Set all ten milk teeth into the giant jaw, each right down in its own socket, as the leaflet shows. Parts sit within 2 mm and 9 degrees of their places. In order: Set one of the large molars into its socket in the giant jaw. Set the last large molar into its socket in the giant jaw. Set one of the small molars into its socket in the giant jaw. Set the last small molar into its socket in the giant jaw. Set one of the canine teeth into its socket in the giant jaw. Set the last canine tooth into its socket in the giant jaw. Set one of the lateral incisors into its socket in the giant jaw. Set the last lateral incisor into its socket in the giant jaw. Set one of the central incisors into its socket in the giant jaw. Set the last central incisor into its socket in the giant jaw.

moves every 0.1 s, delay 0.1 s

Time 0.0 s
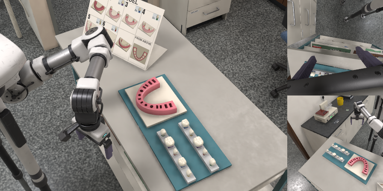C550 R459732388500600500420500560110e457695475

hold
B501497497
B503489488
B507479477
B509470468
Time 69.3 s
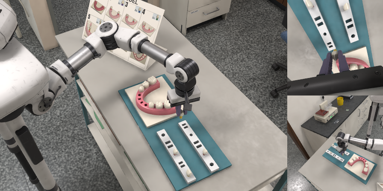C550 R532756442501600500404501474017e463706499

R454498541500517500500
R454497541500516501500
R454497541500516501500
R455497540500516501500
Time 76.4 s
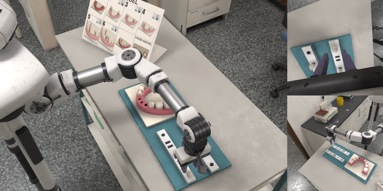C550 R539766386500600500410500457037e487708461

R501519500
R500518500
R500515500
R499512500
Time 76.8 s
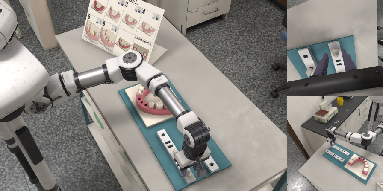C550 R539773386500600500410500457037e488711461

R500507500
hold
hold
R500500500500500500478
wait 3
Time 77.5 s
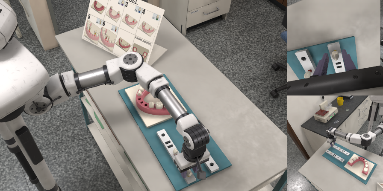C550 R539775386500600500410500457037e488713461

hold
hold
hold
hold
R500493500500500500497
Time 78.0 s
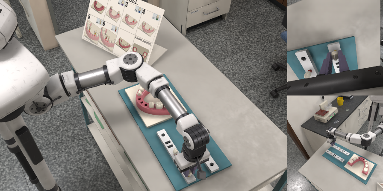C550 R539775386500600500410500457017e488713461

R500485500
R500475500
R499471501
R498468504500498500500
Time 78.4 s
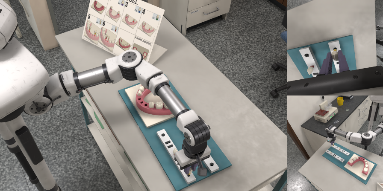C550 R539768386500600500410500457017e488710461

R495469510500496500500
R488476523500493500500
R482485537500491500500e484493538
R477493547500489500500
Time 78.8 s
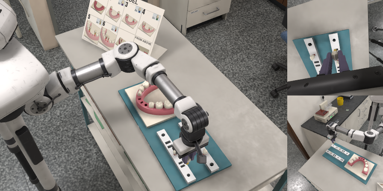C550 R536758392500600500413500451017e485704465

R475497550500488500500
R474499551500487501500
R474499551500487501500
R474499551500487501500
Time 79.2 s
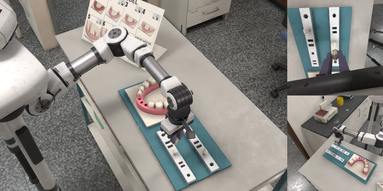C550 R526756412501600500422500437017e475702484

R474498550500487501500
R474498550500487500500
R474499551501487500500
R474499552501487501500
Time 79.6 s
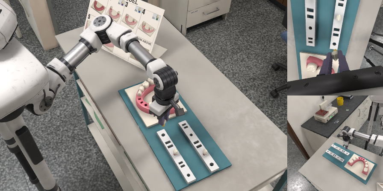C550 R515755432501600500435501424017e460701501

R475497551500488501500
R475497550500489501500
R476499548500490500500
R480504541e462508519
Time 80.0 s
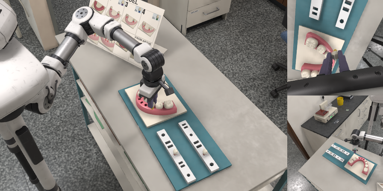C550 R505754452500600500448500414017e442700513

R485510531500497500500
R492517517
R497521506
R500516500
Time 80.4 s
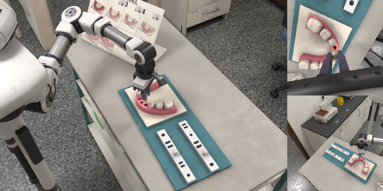C550 R500759463500600500452500412017e429704519

R500508499
R500502500
hold
hold
R500501500
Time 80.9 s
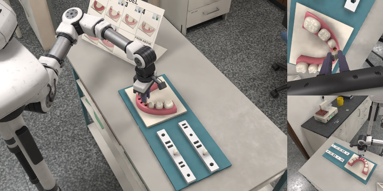C550 R500762463500600500452500412017e429706520

R500503501
R500505501
R500506500
R500506500
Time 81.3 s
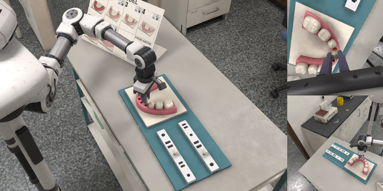C550 R500764463500600500452500412017e429706520

R500506500
R500506500
R500506500
R501506500
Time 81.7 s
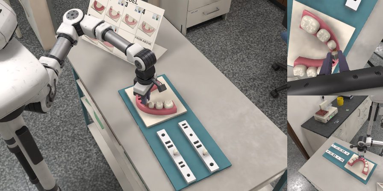C550 R500766463500600500452500412017e429707520

R500506500
R500506500
R500506500
R500506500
